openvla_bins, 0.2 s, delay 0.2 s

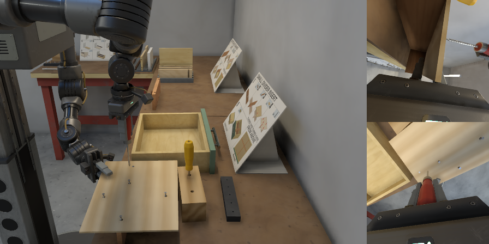R -176 38 948, -1 91 42, -25 41 -88, 28. L -241 177 995, 67 31 -68, 0 -91 -42, 22. Base. Camera 1469, 0 -91 -42

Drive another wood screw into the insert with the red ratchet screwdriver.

129 143 95 128 54 93 0 128 128 128 128 128 128 51 128 128 128
